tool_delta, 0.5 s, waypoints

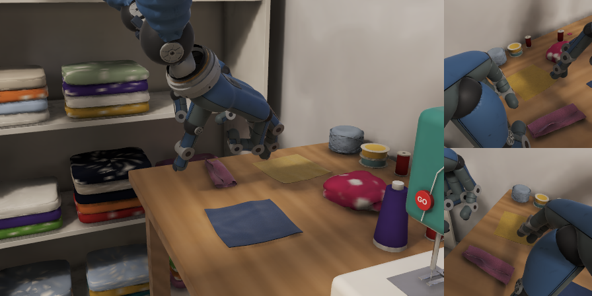R 3 315 869, -12 94 32, 90 -3 43, 154, tips 27 -16 196, 42 168 198, 11 167 200, -19 64 106. L -32 304 1038, 9 94 -33, -99 4 -17, 15, tips 29 -47 176, 31 -104 178, 10 -70 120, -18 -64 107. Camera 1157, 0 33 94, 100 0 0

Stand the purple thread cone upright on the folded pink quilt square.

R458527447500492505461t500525501i500476501m500480500r500501500 L492485492501498499501t500501501i500500500m500500499r500500500
